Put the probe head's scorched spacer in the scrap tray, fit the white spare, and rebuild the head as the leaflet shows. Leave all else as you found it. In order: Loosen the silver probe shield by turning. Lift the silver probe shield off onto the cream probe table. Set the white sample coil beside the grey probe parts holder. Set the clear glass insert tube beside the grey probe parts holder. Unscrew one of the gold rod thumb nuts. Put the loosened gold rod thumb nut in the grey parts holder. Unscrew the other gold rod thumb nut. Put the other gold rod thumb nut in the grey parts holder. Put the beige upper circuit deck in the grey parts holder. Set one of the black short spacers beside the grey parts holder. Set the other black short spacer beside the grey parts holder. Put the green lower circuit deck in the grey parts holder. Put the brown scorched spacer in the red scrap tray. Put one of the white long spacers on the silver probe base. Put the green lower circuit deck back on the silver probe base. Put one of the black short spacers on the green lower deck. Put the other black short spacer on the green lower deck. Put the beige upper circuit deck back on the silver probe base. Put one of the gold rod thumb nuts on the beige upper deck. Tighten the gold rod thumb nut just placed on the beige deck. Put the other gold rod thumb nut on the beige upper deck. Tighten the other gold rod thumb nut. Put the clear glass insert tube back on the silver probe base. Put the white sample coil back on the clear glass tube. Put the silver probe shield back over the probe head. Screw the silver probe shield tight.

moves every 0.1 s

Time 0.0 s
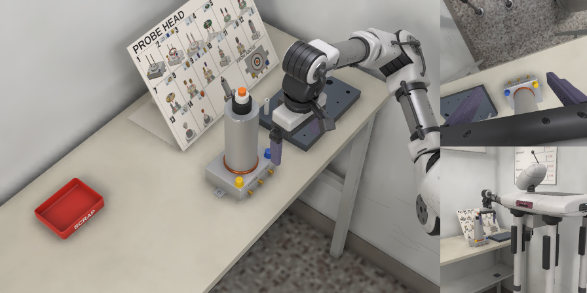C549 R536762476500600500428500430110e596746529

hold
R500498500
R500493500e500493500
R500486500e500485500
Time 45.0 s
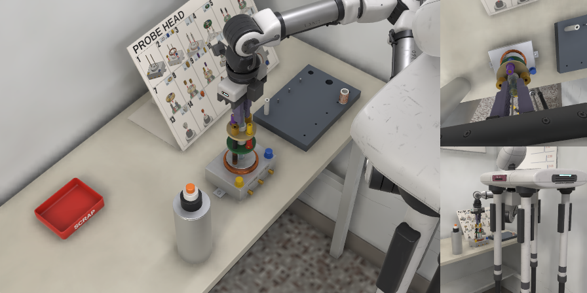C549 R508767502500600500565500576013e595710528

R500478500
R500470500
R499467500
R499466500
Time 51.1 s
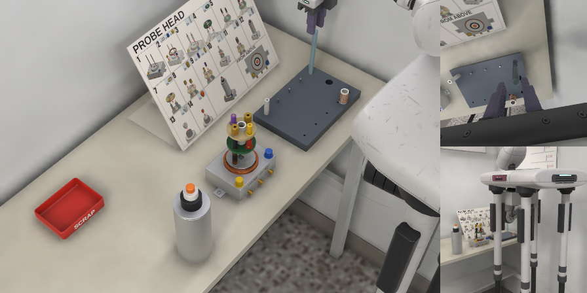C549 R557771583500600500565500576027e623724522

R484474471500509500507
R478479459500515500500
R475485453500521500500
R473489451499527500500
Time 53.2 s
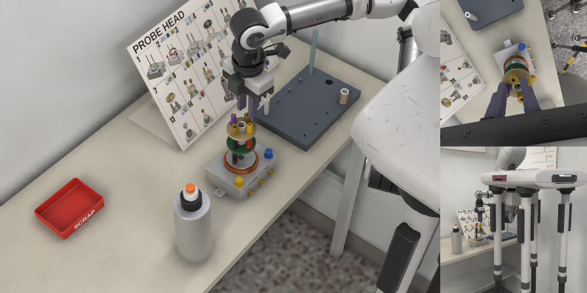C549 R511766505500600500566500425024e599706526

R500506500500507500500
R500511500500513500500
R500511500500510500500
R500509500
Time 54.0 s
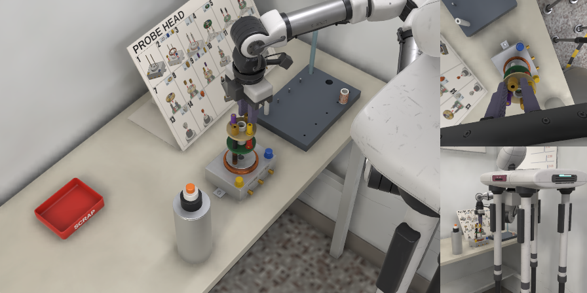C549 R512771505500600500556500417024e600706526

R500500500500500500484
hold
hold
hold
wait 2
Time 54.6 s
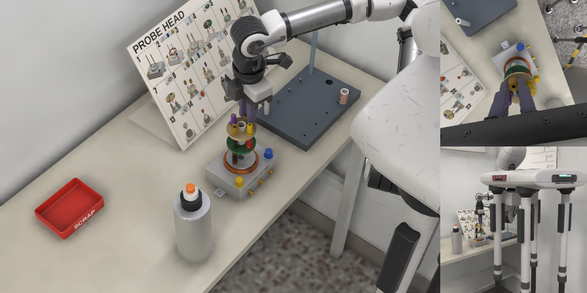C549 R512771506500600500556500417016e600706526

hold
hold
R500500500500490500500
R501500500500478500500
R500500501500463500500e498517506
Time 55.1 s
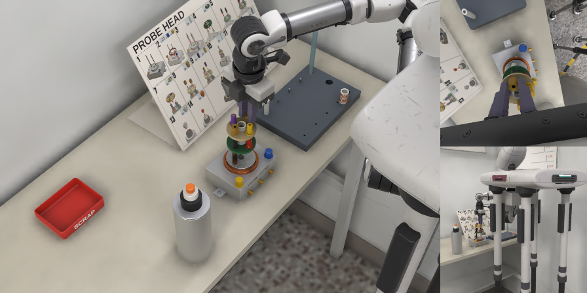C549 R512771506500600500573500432016e600708526

R500500501500450499500
R500500501500443500500
R500501501500442500500
R500500501500442500500e496522506
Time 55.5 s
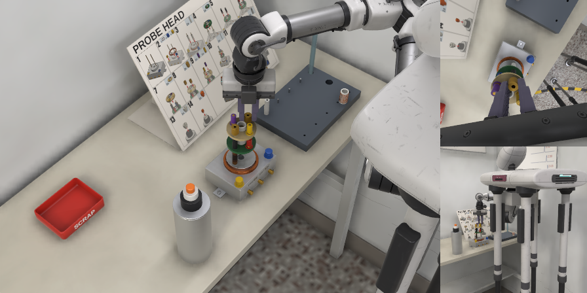C549 R512771505500600500600500507016e599716529

R499500502500441500500
R499500502500441500500
R499500502500442500500
R499500502500442500500
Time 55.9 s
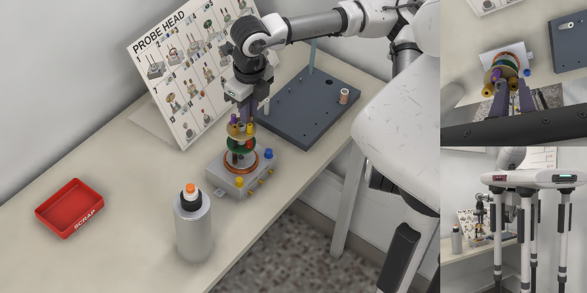C549 R512771506501600500560500580016e598725531

R499500501500442500500e500503501
R499501501500442501500
R499501501500442501500e500503500
R499501501500441500500e501495499
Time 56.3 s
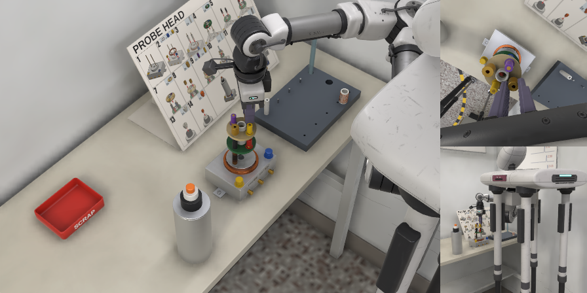C549 R512771506500600500478500598016e598727532

R499501500500441500500
R499501500500442500500e498501500
R499501499500442500500e501497500
R499501499500442500500
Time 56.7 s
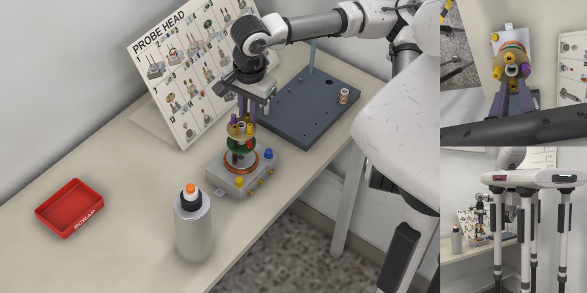C549 R512771506500600500412500547016e598726531

R499501499500441500500e500500500
R500501499499441500500e502496499
R500501499499442500500
R500501499500442500500e500500500
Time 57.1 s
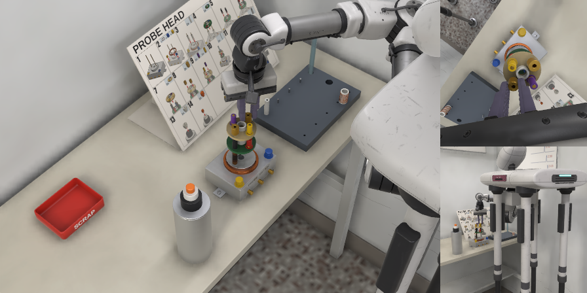C549 R512771506500600500407500464016e598726532

R500501499500442500500e501499500
R501501499500442500500
R501501499500441499500e498501500
R501501499500441499500e499495499
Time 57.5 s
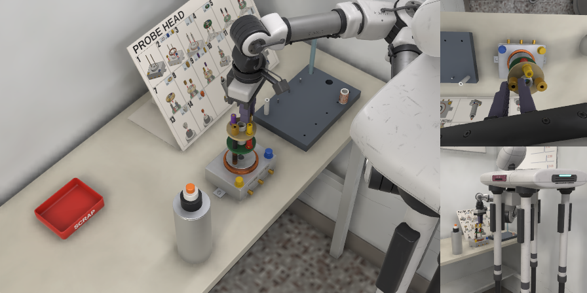C549 R512771506500600500467500406016e597727532

R501501500500446499515
R501501500500466499506
R501501500500487500500
hold
